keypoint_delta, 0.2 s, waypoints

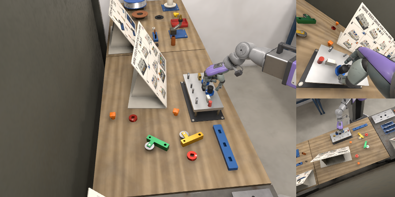R 257 724 873, -1 100 0, -95 -1 30, 21, tips 15 19 122, 15 76 123, 6 35 83, -8 31 76, -18 31 67. Base. Camera 834, -3 67 75, 100 5 0

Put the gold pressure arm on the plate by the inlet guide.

R500500500504500499496500501t500500500i500499500m500501503r500500502l500501504 B500500500
